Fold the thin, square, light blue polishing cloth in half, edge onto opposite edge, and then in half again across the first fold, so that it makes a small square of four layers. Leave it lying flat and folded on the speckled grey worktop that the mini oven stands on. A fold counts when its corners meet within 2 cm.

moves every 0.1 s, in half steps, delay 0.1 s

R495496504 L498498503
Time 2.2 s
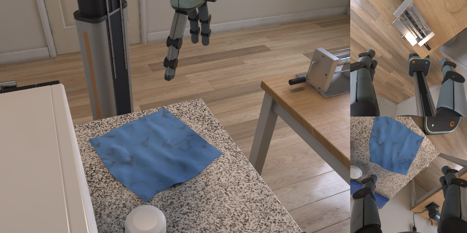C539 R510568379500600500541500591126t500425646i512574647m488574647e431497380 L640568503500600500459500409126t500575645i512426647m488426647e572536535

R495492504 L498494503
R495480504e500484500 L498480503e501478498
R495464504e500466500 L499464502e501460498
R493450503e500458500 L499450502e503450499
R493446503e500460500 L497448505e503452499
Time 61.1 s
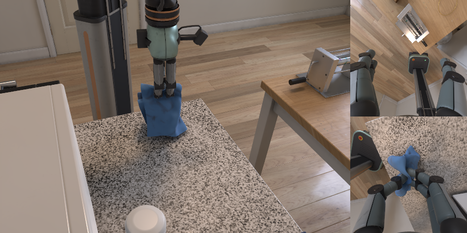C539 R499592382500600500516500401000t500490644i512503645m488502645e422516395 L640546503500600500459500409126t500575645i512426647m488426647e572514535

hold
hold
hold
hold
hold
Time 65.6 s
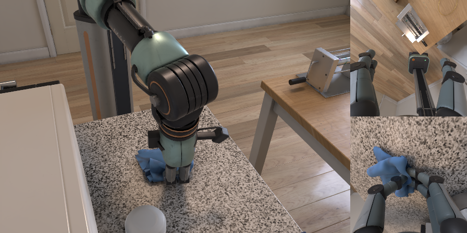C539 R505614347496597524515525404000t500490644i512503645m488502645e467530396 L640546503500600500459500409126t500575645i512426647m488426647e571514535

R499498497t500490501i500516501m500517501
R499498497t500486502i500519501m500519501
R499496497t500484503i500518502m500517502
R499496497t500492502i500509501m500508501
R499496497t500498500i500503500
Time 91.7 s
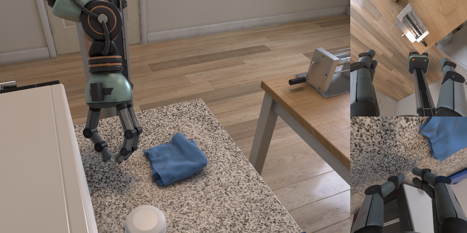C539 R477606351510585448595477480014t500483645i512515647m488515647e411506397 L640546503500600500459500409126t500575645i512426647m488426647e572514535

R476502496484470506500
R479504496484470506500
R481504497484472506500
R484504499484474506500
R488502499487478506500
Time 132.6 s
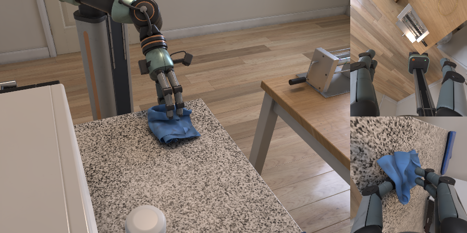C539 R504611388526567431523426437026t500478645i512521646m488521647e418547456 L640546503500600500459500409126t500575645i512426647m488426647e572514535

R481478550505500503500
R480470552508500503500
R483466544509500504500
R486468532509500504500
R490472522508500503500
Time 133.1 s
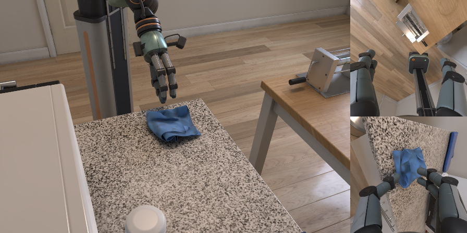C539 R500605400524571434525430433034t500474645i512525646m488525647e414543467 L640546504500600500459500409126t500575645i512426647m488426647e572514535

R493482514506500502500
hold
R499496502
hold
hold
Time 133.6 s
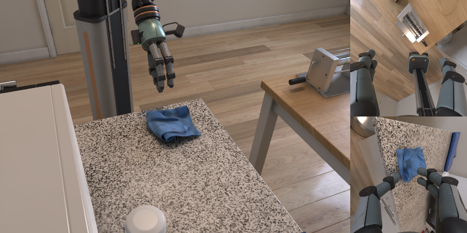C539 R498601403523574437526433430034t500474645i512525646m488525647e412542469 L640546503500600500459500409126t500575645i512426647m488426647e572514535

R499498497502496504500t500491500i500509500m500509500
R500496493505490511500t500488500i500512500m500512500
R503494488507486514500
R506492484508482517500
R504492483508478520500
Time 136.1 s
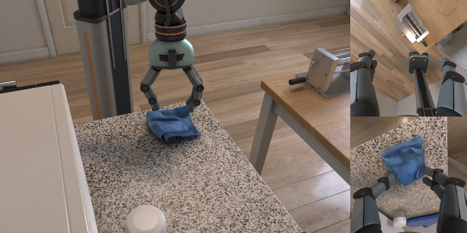C539 R505602384504599490600497508057t500462645i512536646m488537647e425535411 L640546503500600500459500409126t500575645i512426647m488426647e572514535

R503512492510472507500
R501516496508474506500
R499518497507478504500
R499522502505484503500
R497522508504488501500
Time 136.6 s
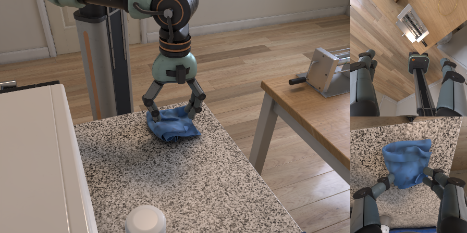C539 R505607382500600499595500532057t500462645i512536646m488537647e430537411 L640546503500600500459500409126t500575645i512426647m488426647e572514535

R493514517
R489506524
R487500527
R488500528
R491504525
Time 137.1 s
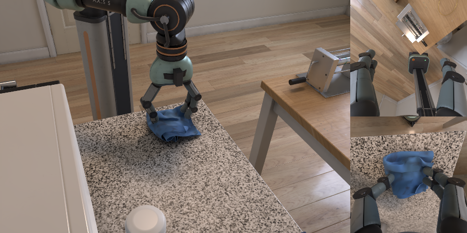C539 R503610387500600500594500535057t500462645i512536646m488537647e429539414 L640546503500600500459500409126t500575645i512426647m488426647e572514535

R493506522
R493508517
R494510516
R496510509
R497508505
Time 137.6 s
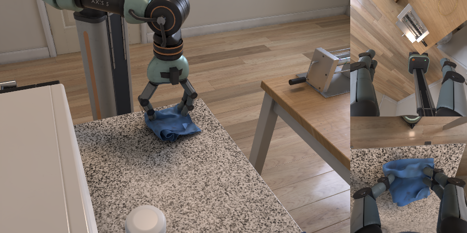C539 R502613392500600500594500535057t500462645i512536646m488537647e427541418 L640546503500600500459500409126t500575645i512426647m488426647e572514535

R498506503
R498502503
hold
hold
R499492502
R497480501
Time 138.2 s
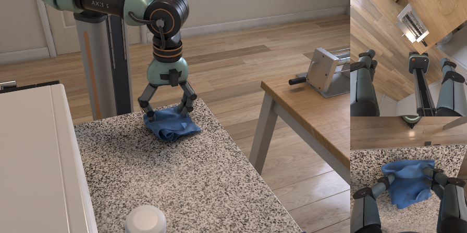C539 R502614392500600500594500535057t500462645i512537646m488537646e427541419 L640546503500600500459500409126t500575645i512426647m488426647e572514535

R501466491
R506456477t500504500i500496500m500496500
R512460460t500512500i500488500m500488500
R515468445t500512500m500488500
R516480443t500512500i500488500m500488500
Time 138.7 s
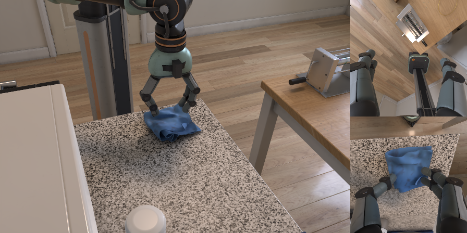C539 R504605384500600500594500535040t500471646i512528646m488528647e429536409 L640546503500600500459500409126t500575645i512426647m488426647e572514535

R512490453t500506499i500496499m500496499
R507494464t500516495i500488497m500488497
R504496476t500501500i500499500m500499500
R502496489t500509498i500493499m500493499
R499498497t500495503i500501502m500501502
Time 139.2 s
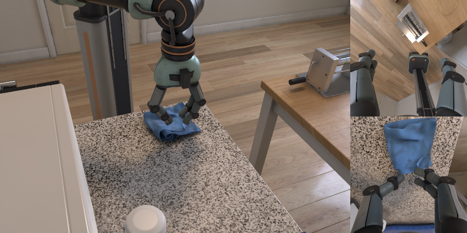C539 R506604375500600501594500535020t500482644i512519645m488519645e433535406 L640546503500600500459500409126t500575645i512426647m488426647e572514535

Rt500503500i500498500m500497500
Rt500495502i500502501m500502501
hold
R501498506498508499500
R502498508498516496500
R502500511497522493500
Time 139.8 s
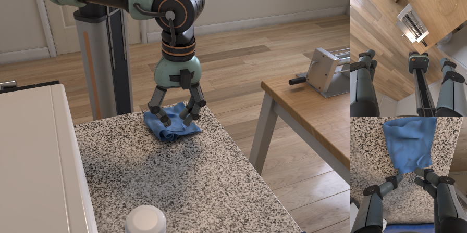C539 R507604375501600500595499531023t500479646i512519646m488519646e433535406 L640546503500600500459500409126t500575645i512426647m488426647e572514535

R501500513498528492500
R503500514499532490500
R503502514499532490500
R503504514501532488500
R503504514499530487500
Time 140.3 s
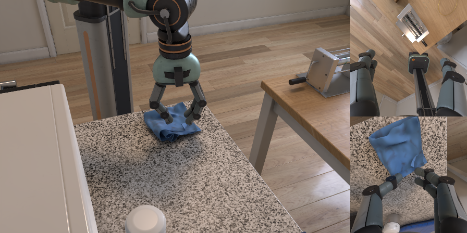C539 R508604377508600498599492507023t500479646i512519646m488520647e429534407 L640546503500600500459500409126t500575645i512426647m488426647e572514535

R501506513499530487500
R501508513501528488500
R502508511502524489500
R502510508502520489500
R500514507501516491500
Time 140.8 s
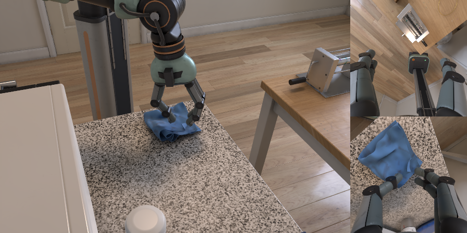C539 R509607380518598495596481479023t500479646i512519646m488520647e424533409 L640546503500600500459500409126t500575645i512426647m488426647e572514535

R498516506499510494500
R502514504499504497500
R503510502
R510504499
R514500497
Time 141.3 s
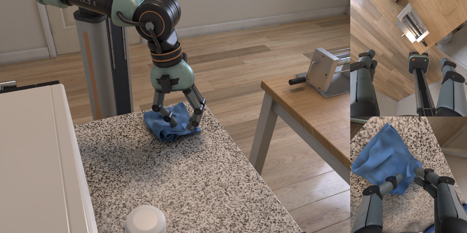C539 R510611381522597494594478473023t500479646i512519646m488520647e425535411 L640546503500600500459500409126t500575645i512426647m488426647e572514535

R517496497
R517492497
R517494499
R517496499
R516500501
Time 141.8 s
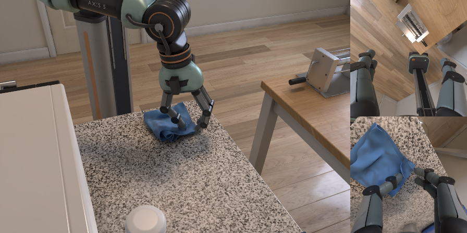C539 R515611379521597494594478473023t500479646i512519646m488520647e430539413 L640546503500600500459500409126t500575645i512426647m488426647e572514535

R513504502
R507508504
R503508507
R501506506
R501504503
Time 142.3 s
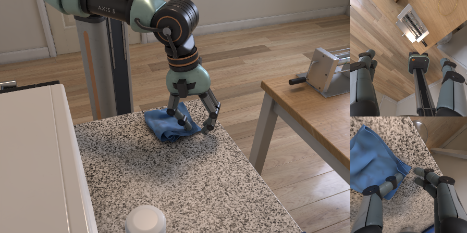C539 R518613380521597494594478473023t500479646i512519646m488520647e433542415 L640546503500600500459500409126t500575645i512426647m488426647e572514535

hold
hold
R498494503
R496484502t500499500
R496476499501492506500
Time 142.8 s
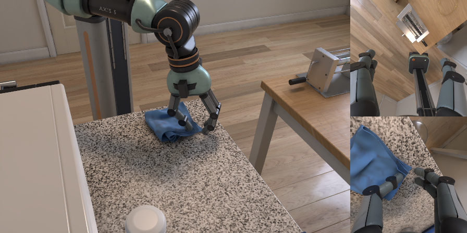C539 R518613380521597493594478473023t500479646i512519646m488520647e433542415 L640546503500600500459500409126t500575645i512426647m488426647e572514535

R494472498499482512500
R491474496498476513500
R489480495499472516500
R487484494500468514500
R483488493499466512500
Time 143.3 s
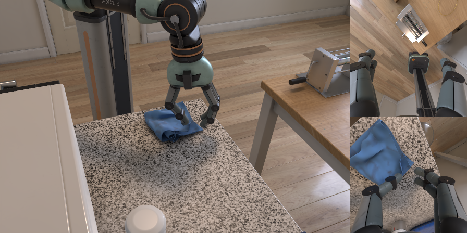C539 R516607379512599496599487489024t500478645i512519646m488520647e435540412 L640546503500600500459500409126t500575645i512426647m488426647e572514535

R481488492501466510500
R480490494501468510500
R480492494501468510500
R482494495500470507500
R483496496501474506500
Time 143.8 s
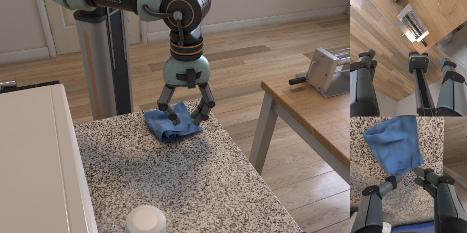C539 R511605376503600499598497521024t500478645i512519646m488520647e436538409 L640546503500600500459500409126t500575645i512426647m488426647e572514535

R482498498502478504500
R484498499501482503500
R487498501499488502500
R493498500500494500500
hold
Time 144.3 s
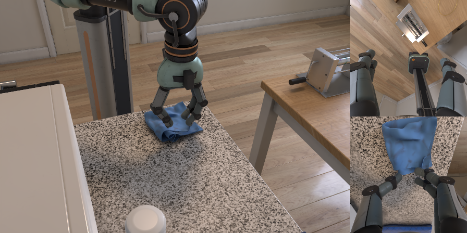C539 R507605375500600500592500539024t500478645i512519646m488520647e435536407 L640546503500600500459500409126t500575645i512426647m488426647e572514535

hold
hold
R499506502496492502500t500499500i500502500m500502500
R499514502495486504500
R498514503497486505500m500501500
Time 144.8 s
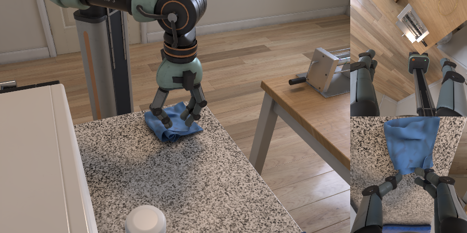C539 R507605375499600499591501542024t500478645i512520646m488520647e435537408 L640546503500600500459500409126t500575645i512426647m488426647e572514535

R498512503497490505500
R501514503494498506500
R505518503494504506500t500498500i500502500m500502500
R508514503502508497500
R507510504511508488500t500497500i500503500m500504500
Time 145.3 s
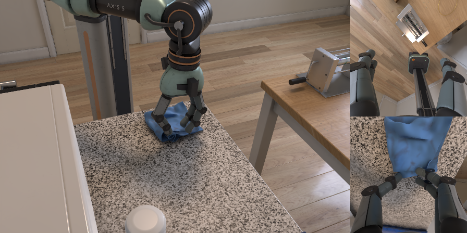C539 R507610375495600495588507547027t500477646i512522646m488521647e439542412 L640546503500600500459500409126t500575645i512426647m488426647e572514535

R505510503512508486500
R503510502509506487500t500497500i500503500m500503500
R503510502508504488500m500502500
R503508502507502490500t500498500i500502500
R503504502
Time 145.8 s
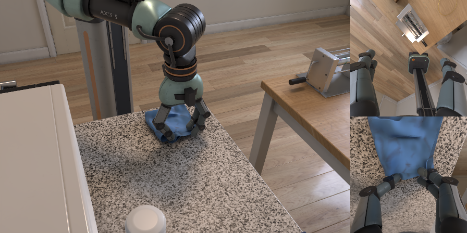C539 R510614375505600504591494541035t500473646i512525646m488526647e437540410 L640546503500600500459500409126t500575645i512426647m488426647e572514535

R501504503t500496500i500503500m500503500
R502504504
R504504505500502500500t500494500i500504500m500504500
R504504505499502502500t500493501i500504500m500504500
R504504505t500492501i500505500m500504500
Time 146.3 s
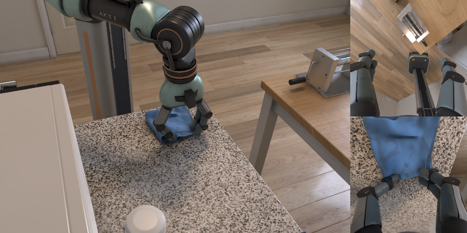C539 R511614376507600505591492541041t500470645i512529646m488529647e438540410 L640546503500600500459500409126t500575645i512426647m488426647e572514535

R504502505t500492501m500504500
R502502504498502499500t500491501i500504500m500504500
R501504503
R501504503499500502500t500494501
hold
